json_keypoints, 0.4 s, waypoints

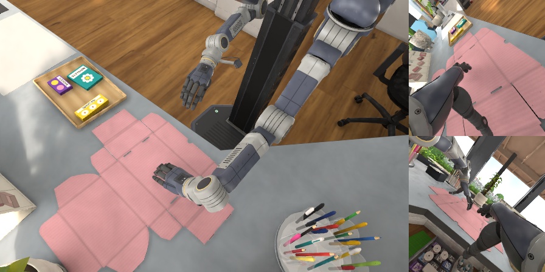R 348 -49 842, 54 18 -82, 78 27 57, 96, tips 15 -12 123, 21 106 124, 4 106 125, -13 107 122, -28 104 102. L 599 114 770, 1 1 -100, 3 100 1, 96, tips 15 36 107, 21 -130 107, 4 -130 108, -13 -131 105, -30 -121 89. Base. Camera 807 282 1554, -45 -26 -86, -65 75 11
{"right": {"points": [283.2, -70.9, 940.5, 302.9, -64.6, 808.8, 393.1, -33.9, 874.8], "thumb": [15.0, -12.0, 123.1], "index": [21.1, 105.7, 124.2], "middle": [4.0, 106.2, 125.3], "ring": [-12.5, 106.7, 121.6], "little": [-28.2, 104.4, 102.2]}, "left": {"points": [597.9, 113.0, 889.7, 600.5, 172.2, 770.3, 597.4, 56.3, 769.1], "thumb": [14.8, 36.3, 106.5], "index": [21.0, -129.8, 106.9], "middle": [4.3, -130.3, 108.0], "ring": [-12.7, -131.0, 104.7], "little": [-29.7, -120.5, 88.8]}, "base": [0.0, 0.0, 0.000]}

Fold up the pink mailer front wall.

{"right": {"points": [283.1, -70.9, 940.5, 302.8, -64.6, 808.8, 393.1, -33.9, 874.8], "thumb": [14.9, -11.9, 123.1]}, "left": {"points": [594.5, 115.3, 879.7, 610.5, 172.4, 760.4, 607.4, 56.5, 760.8], "thumb": [14.9, 36.5, 106.4], "index": [20.9, -129.5, 107.3], "middle": [4.3, -130.4, 108.0], "ring": [-12.6, -131.1, 104.5], "little": [-30.7, -123.5, 84.8]}, "base": [-0.1, 0.1, 0.000]}
